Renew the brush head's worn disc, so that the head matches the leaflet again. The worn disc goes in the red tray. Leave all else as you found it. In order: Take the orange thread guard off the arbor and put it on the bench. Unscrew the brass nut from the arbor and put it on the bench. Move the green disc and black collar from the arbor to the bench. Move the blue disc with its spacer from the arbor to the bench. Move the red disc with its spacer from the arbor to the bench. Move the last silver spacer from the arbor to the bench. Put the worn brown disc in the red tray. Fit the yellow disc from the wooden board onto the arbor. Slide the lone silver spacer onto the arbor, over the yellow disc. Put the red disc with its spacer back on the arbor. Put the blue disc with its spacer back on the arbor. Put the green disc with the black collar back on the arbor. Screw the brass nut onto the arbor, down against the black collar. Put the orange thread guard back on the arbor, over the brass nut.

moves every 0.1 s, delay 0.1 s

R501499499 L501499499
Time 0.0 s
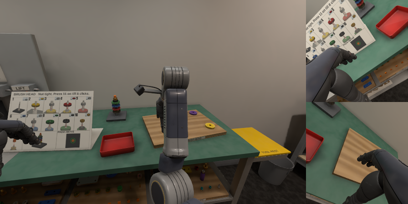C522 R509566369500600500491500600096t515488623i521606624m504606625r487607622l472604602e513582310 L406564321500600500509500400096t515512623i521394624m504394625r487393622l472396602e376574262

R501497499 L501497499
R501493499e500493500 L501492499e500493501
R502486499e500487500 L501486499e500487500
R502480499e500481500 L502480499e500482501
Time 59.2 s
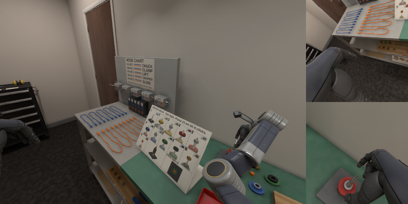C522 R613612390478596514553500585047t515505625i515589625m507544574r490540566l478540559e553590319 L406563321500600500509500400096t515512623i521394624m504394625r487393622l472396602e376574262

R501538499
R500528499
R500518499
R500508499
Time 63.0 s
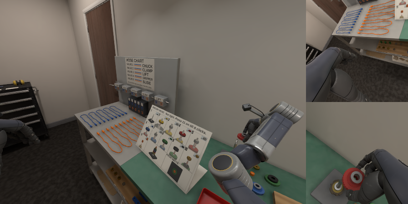C522 R622597383478597514554500584033t515513624i515578625m507545563r490543556l478542551e562582320 L406563321500600500509500400096t515512623i521394624m504394625r487393622l472396602e376574262

R541517467e524504495
R540518468
R539519468
R539521468
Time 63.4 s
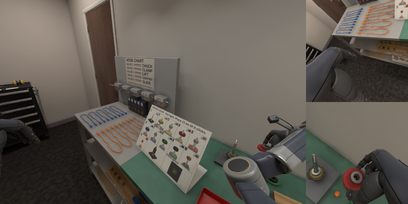C522 R640605369478597514554500584033t515513624i515578625m507545563r490543556l478542551e573585317 L406563321500600500509500400096t515512623i521394624m504394625r487393622l472396602e376573262

R538522469
R537526470
R534531472
R529536476
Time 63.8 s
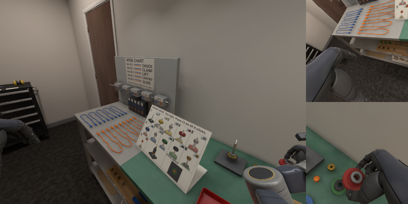C522 R657617355478596514554500584033t515513624i515578625m507545563r490543556l478542551e586589310 L406563321500600500509500400096t515512623i521394624m504394625r487393622l472396602e376573262

R524541480e516512486
R516542486
R508539492
R503529497
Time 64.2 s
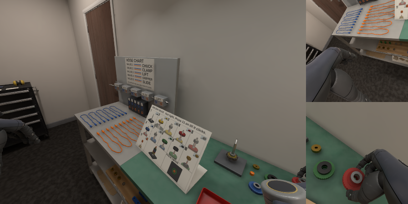C522 R666635348478596514554500584033t515513624i515578625m507545563r490543556l478542551e591595305 L406563321500600500509500400096t515512623i521394624m504394625r487393622l472396602e376573262

R501517499t500518497i502482497
R499507499t500506500i501494500
Rt500499500i500501500
Rt501498500i500502500
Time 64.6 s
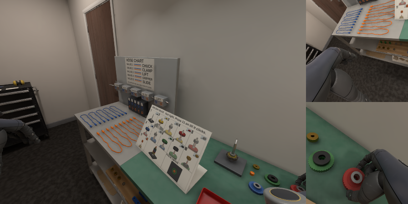C522 R666642348478597514554500584035t514512624i515579626m507545563r490543556l478542551e591597304 L406563321500600500509500400096t515512623i521394624m504394625r487393622l472396602e376573262

R500499499t501497500i500503500
Rt500496500i500504500
Rt500495500i500507500m500499505r500498504l500498504
Rt500497500i500505500m500498507r500499504l500499503
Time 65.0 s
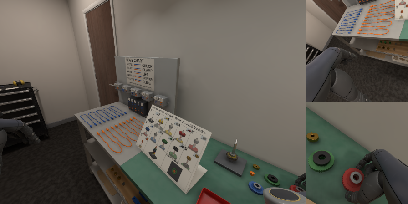C522 R666642348478597514554500584040t515509624i515582626m507545563r490543556l478542551e591597304 L406563321500600500509500400096t515512623i521394624m504394625r487393622l472396602e376573262

Rm500498508r500498507l501498506
Rm500500506r500500504l500500503
Rr500500503l500500503
Rr500500502l500500502
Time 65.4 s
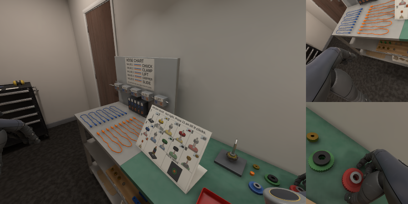C522 R666642348478597514554500584044t515506624i515587626m507543573r490541563l478540557e591597304 L406563321500600500509500400096t515512623i521394624m504394625r487393622l472396602e376573262

Rm500500501r500500502
hold
Rr500499501l501500501
Rr500499501
Rl500499501
R499499499
hold
R499499499
hold
